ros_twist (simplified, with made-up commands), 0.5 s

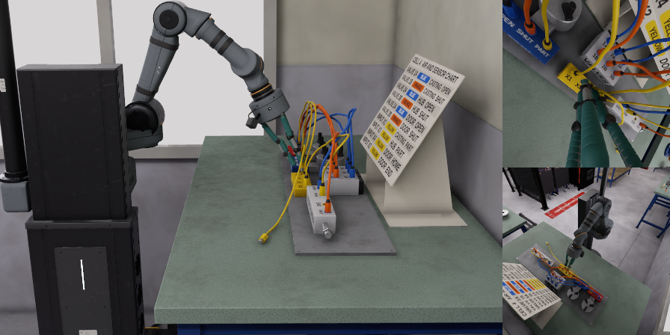R 108 -558 951, -5 -47 -88, -1 -88 47, 18. Base. Camera -1587 -400 1444, 96 -2 -29, -2 -100 -1

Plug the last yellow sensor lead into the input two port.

twist: {linear: {x: -0.001, y: -0.010, z: -0.006}, angular: {x: 0.00, y: 0.00, z: 0.00}}
gripper: {position: 0.000}
cmd_vel: {linear: {x: 0.000, y: 0.000}, angular: {z: 0.000}}
